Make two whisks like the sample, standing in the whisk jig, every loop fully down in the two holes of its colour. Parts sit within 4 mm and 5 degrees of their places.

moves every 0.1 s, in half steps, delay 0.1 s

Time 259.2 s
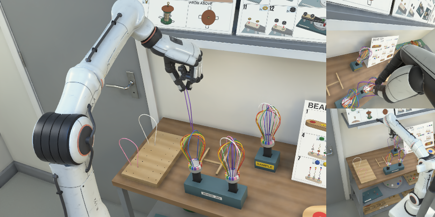C535 R496663508499600501600501510000t521555677i523575679m509562600r486558589l470557580e435619401

R501500497
hold
hold
hold
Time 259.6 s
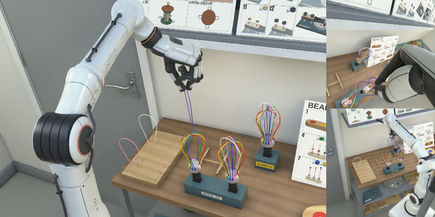C535 R496663508500600500600500510000t521555677i523575679m509562600r486558589l470557580e435619401

R502502499501500502500t501504499m500500499r499500499l500500499
R503506498t501505498m500500498r499500498
R506508499502498503500l500500498
R506508499i501496499m500500498r500501498
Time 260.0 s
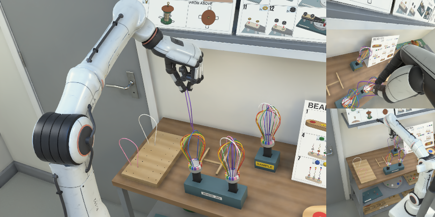C535 R496664508499600501599501510000t522555676i523575679m509562599r486558588l470557579e435619401

R507508496502500503500
R505510497504500502500
R503518498
R502526499501500502500
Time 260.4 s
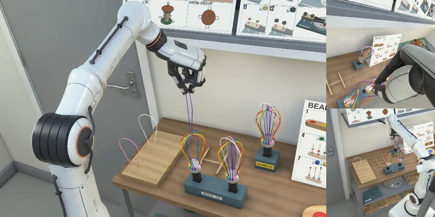C535 R497667508496600503599503511000t522556676i524575679m509562597r486558586l469557578e435619400

R499528498
R499530498
R498540497502506499500
R496552498500512500500
